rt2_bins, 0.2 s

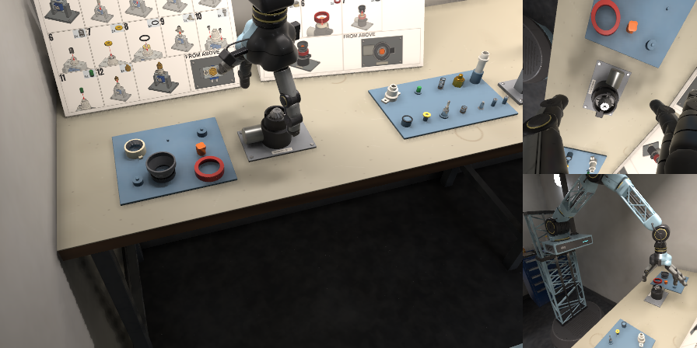R 800 166 111, 3 1 -100, 96 29 3, 145, tips 0 -86 177, 30 125 157, 0 82 179, -30 124 157. Base. Camera 87 403 693, 66 -21 -73, -30 -95 0

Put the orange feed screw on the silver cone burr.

0 128 148 125 128 129 160 41 128 132 127 128 128 128 128 123 127 128 128 128 128 128 128
